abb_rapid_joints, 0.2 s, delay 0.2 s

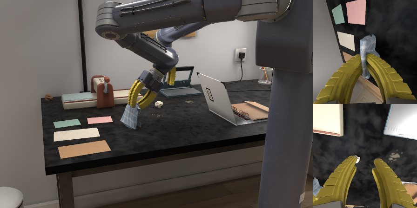R joints 87 13 -114 69 119 -78 98, 681 -65 865, 0 1 -100, -35 -94 0, 45. L joints 82 26 -117 106 102 -124 114, 542 250 848, 19 60 -78, -23 -74 -63, 3. Camera -435 1034 1256, 70 -65 -30, -68 -73 0
T_ROB_R: MoveAbsJ [87.3,12.9,-114.2,69.4,118.6,-77.5,98.2], vmax, fine, tool0;
T_ROB_R: g_MoveTo 45.2;
T_ROB_L: MoveAbsJ [81.6,26.0,-117.4,105.9,101.9,-123.7,113.9], vmax, fine, tool0;
T_ROB_L: g_MoveTo 2.6;

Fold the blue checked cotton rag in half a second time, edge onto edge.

T_ROB_R: MoveAbsJ [87.3,12.9,-114.2,69.4,118.7,-77.6,98.2], vmax, fine, tool0;
T_ROB_R: g_MoveTo 44.2;
T_ROB_L: MoveAbsJ [80.0,34.1,-106.2,109.8,101.0,-113.3,100.5], vmax, fine, tool0;
T_ROB_L: g_MoveTo 4.2;
